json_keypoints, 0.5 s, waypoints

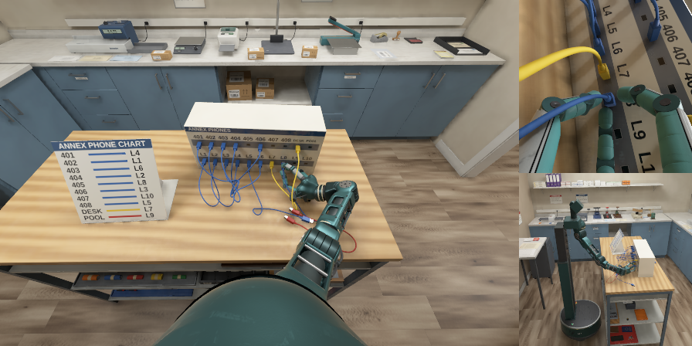R 633 -103 61, 77 64 -2, 47 -54 70, 20, tips 0 -14 152, 22 13 152, -14 8 152. Base. Head 0 50. Camera 107 0 669, 64 0 -77, 0 -100 0
{"arm": {"points": [540.8, -180.6, 63.3, 623.2, -92.6, 47.0, 642.1, -114.3, 75.2], "thumb": [0.0, -14.1, 152.5], "index": [22.0, 12.7, 152.4], "middle": [-13.8, 8.0, 152.1]}, "base": [0.0, 0.0, 0.000], "head": [0.000, 0.872]}

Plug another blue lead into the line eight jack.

{"arm": {"points": [536.7, -179.7, 64.2, 619.1, -91.6, 48.1, 638.0, -113.4, 76.4], "thumb": [0.0, -14.0, 152.5], "index": [21.7, 12.8, 152.4], "middle": [-13.7, 8.2, 152.1]}}
